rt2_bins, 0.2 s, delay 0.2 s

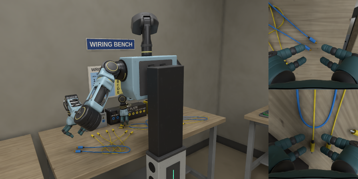R 416 -54 16, -5 -7 -100, -80 60 0, 34, tips 19 -25 110, 19 25 110, -19 25 110, -19 -25 110. L 245 393 103, -8 0 -100, 0 100 0, 34, tips 19 25 110, 19 -25 110, -19 -25 110, -19 25 109. Base. Camera -791 663 574, 81 -55 -19, -56 -83 -3

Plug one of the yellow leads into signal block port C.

0 129 128 117 128 128 119 197 128 128 128 128 128 128 128 128 128 128 128 128 128 128 128 128 128 128 177 128 128 128 128 128 128 128 128 128 128 128 128 128 128 128
